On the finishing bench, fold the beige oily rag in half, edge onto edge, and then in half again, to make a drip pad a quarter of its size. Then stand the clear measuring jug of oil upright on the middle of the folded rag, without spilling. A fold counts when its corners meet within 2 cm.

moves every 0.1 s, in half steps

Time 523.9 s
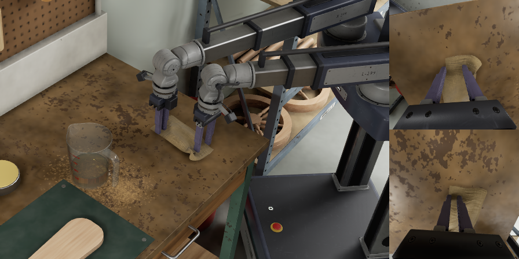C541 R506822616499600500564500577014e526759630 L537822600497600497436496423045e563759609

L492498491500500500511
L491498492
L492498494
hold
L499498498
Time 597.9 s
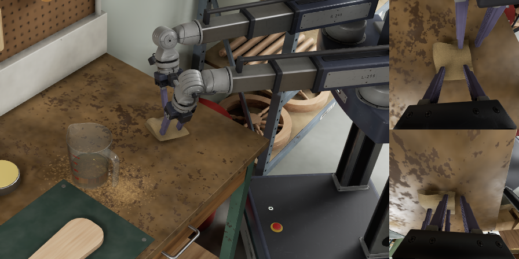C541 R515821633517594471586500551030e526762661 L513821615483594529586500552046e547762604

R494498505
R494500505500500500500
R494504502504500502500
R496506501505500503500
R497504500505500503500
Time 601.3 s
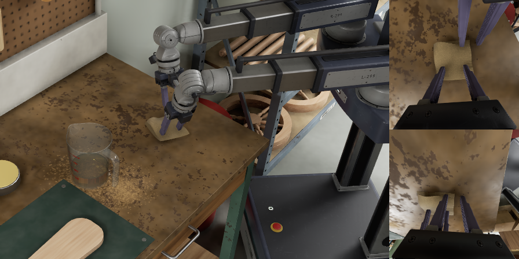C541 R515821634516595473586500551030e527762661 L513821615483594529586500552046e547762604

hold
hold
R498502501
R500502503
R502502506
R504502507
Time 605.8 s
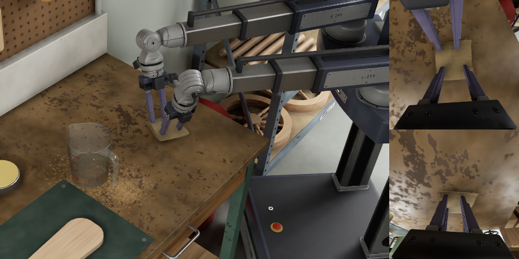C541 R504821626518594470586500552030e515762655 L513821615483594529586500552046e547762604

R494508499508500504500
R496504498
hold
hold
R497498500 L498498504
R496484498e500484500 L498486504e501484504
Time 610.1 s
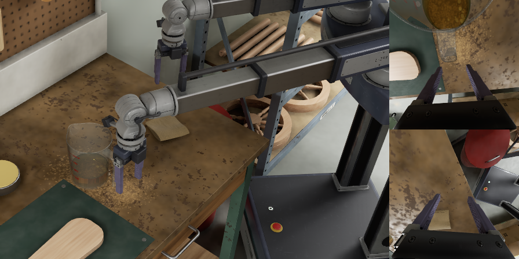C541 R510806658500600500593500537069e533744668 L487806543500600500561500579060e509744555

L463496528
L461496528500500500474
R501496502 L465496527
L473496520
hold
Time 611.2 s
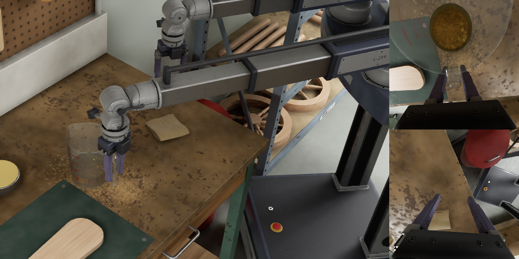C541 R510806658500600500593500537069e533744668 L477807550501600500561500579026e500744560

L501496502
hold
hold
hold
hold
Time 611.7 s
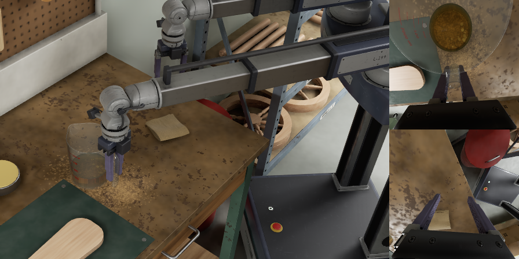C541 R510806658500600500593500537069e533744668 L477807550500600500561500579022e500744560

hold
R501492502 L501492502
R501480502e499482498 L501478502e500482497
R501464502e499466498 L501462502501500502500e500466497
R503454503e499458498 L501454502e505458496
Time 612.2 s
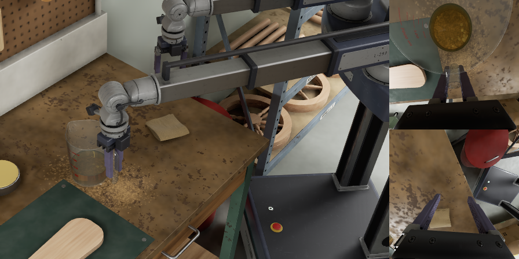C541 R510802658500600500593500537069e533740668 L477802550501600499561500579022e499740561

R504460502e499464498 L501456502e505464496
R503476503e499478498 L501472502503500503500e503478497
R501490502
hold
hold
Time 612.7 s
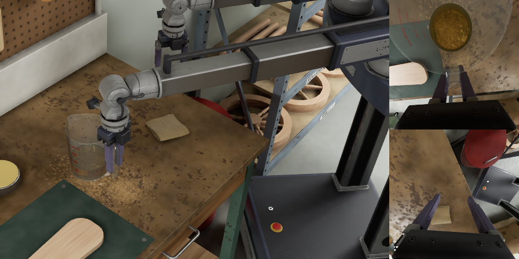C541 R510798658500600500593500537069e533735668 L477798549501600500561499579022e500735560

hold
L508494509
L516494516
L528494531
L539494543
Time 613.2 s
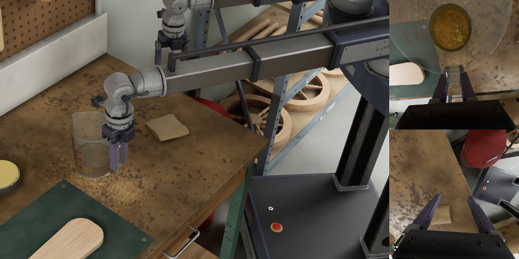C541 R510798658500600500593500537069e533735668 L481798553501600500561499579022e502735563

L554494559
L565494568503500503500
L571494576
L571494579
L572496578
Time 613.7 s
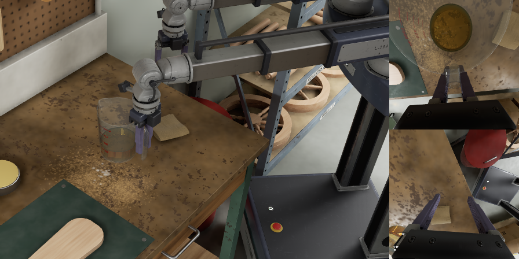C541 R510798658500600500593500537069e533735668 L497798570500600500562500579022e518735578

L574496579
L572496578
L574496579
L571496579
L571496579
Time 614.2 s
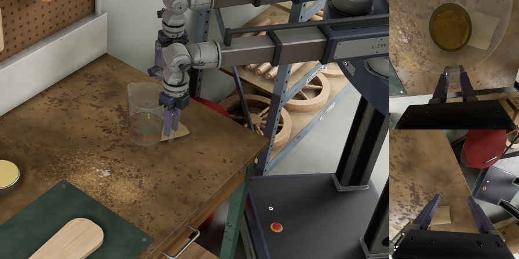C541 R510798658500600500593500537069e533735668 L514798590500600500562500579022e537735596

L569496573
L562496565
L552496556
L540496545
L527496529
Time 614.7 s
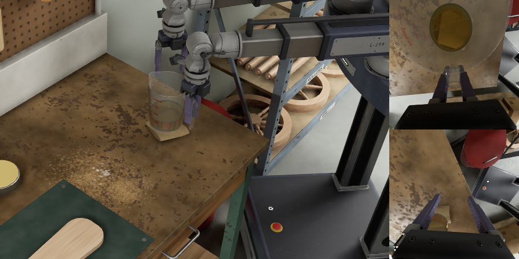C541 R510798658500600500593500537069e533735668 L527798604500600500561500579022e551735609

L517496520
hold
L504496505
hold
hold
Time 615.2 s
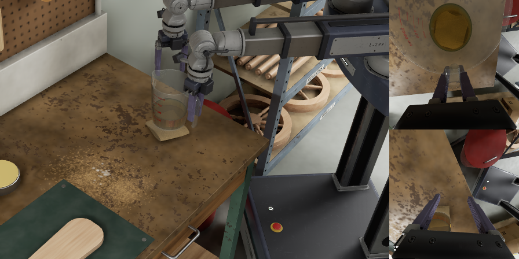C541 R510798658500600500593500537069e533735668 L529798606500600500561499579022e553735611

R503504500 L500500500
R501514502e499518498 L500512500e500518500
R501526502e499530498 L501524502e501530502
R501530502e499532498 L501528502e501532502
R501520502e499522498 L501516502e501522502
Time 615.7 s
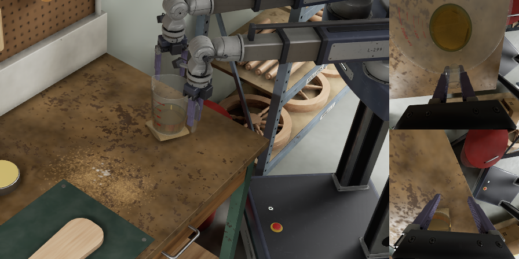C541 R510803658500600500593500537069e533740668 L529803605500600500561499579022e553740611

Re499508498 Le500508500
hold
hold
hold
hold
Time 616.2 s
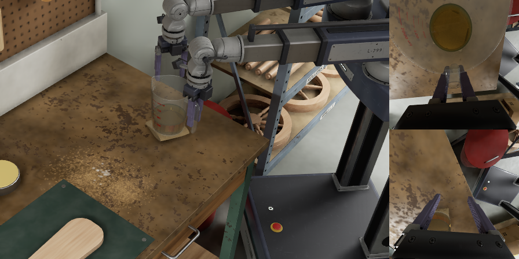C541 R510803658500600500593500537069e533740668 L529803605500600500561499579022e553740611

R500502500 L501500502
R500504500
R501506502 L501502502
R501506502 L500504500
R501508502 L501506502
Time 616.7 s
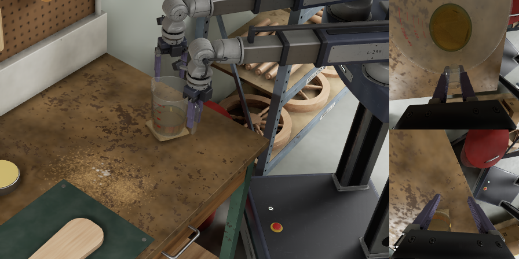C541 R510805658500600500593500537069e533741668 L529805605500600500561499579022e553741611

R501508502 L501506502
R503508500 L501506502
R501496502e500500500 L501494502e500500500
R500494500e500496500 Le497496503
Re500496500
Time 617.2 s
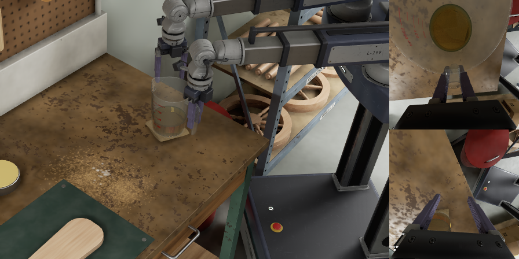C541 R510805658500600500593500537069e533742668 L529805606500600500561500579022e554742611

hold
hold
hold
L500500500500500500518
hold
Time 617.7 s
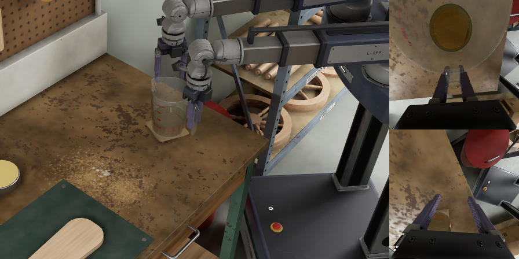C541 R510805658500600500593500537069e533742668 L529805606501600500562499579022e553742611

L501498502
hold
hold
hold
L502498499500500500520
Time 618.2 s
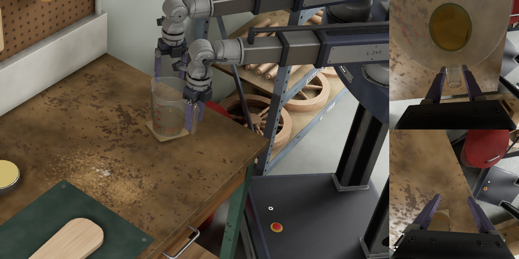C541 R510805658500600500593500537069e533742668 L529805606500600501561499579044e553742611

L508498494
L518498487
L535498476
L547498466
L552498459
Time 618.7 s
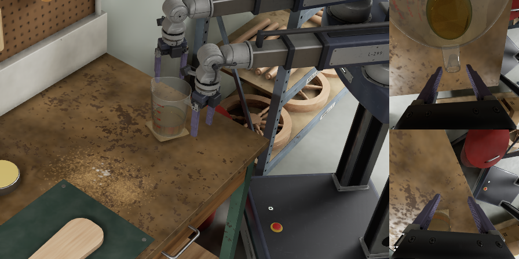C541 R510805658500600500593500537069e533742668 L536805600500600501561499579060e559742608

L552498459
L546498464
L537498472
L524498482
hold
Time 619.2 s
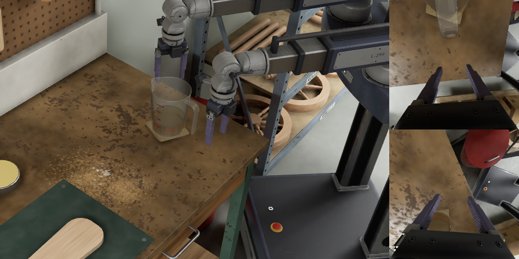C541 R510805658500600500593500537069e533742668 L545805593500600501561499579060e568742601

hold
hold
hold
hold
hold
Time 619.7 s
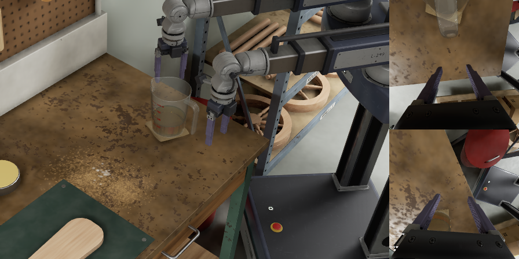C541 R510805658500600500593500537069e533742668 L545805593500600501561499579060e568742601

hold
hold
hold
hold
hold
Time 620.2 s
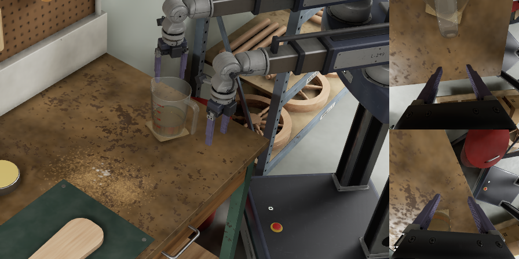C541 R510805658500600500593500537069e533742668 L545805593500600501561499579060e568742601

hold
hold
hold
hold
hold
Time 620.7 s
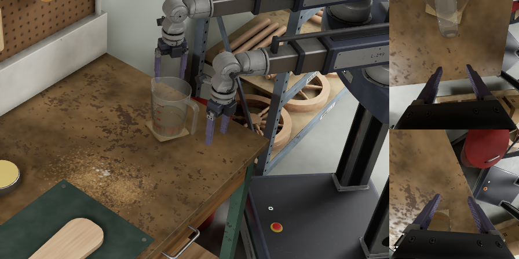C541 R510805658500600500593500537069e533742668 L545805593500600501561499579060e568742601

done
